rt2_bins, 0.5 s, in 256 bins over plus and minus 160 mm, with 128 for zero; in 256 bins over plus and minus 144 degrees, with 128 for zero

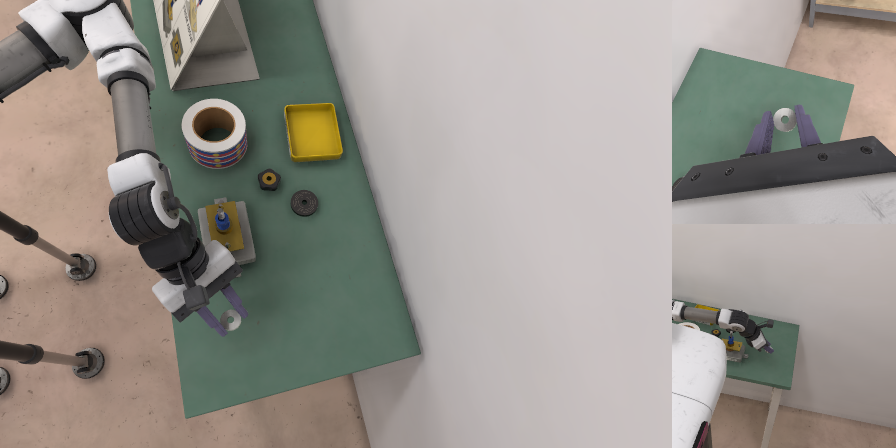R 645 -278 107, 31 -56 -77, -87 -49 0, 31. Camera 683 -390 805, 22 31 -92, 96 -25 15

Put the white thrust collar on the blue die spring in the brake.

0 136 213 171 128 128 132 212
